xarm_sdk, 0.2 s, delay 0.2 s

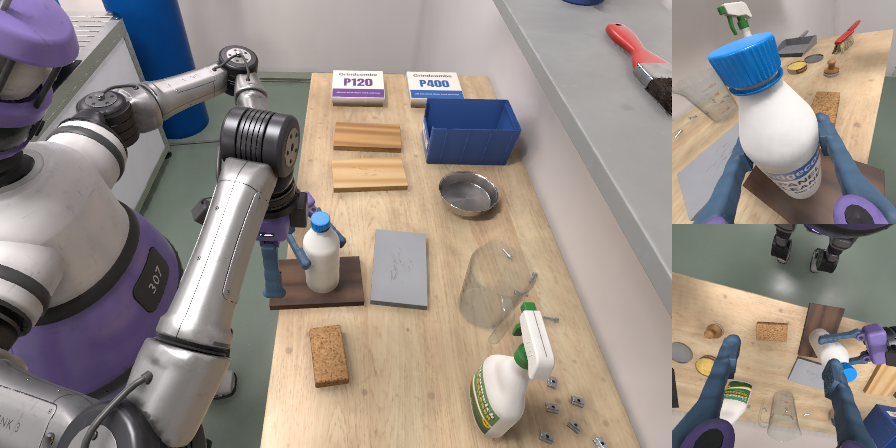R 439 -76 293, -1 1 -100, 1 100 1, 100. L 489 68 126, 60 -71 -36, -76 -64 0, 71. Camera 532 -440 779, -2 66 -75, 100 3 0
right.set_servo_cartesian([438.8, -76.4, 293.5, 179.4, -0.4, 179.1])
right.set_gripper_position(850)
left.set_servo_cartesian([489.3, 67.9, 125.6, -179.5, -68.8, -50.3])
left.set_gripper_position(606)

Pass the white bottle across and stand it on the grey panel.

right.set_servo_cartesian([444.1, -70.6, 281.1, 172.3, -4.6, 170.3])
left.set_servo_cartesian([490.5, 68.0, 136.7, -179.8, -68.8, -50.1])
left.set_gripper_position(470)
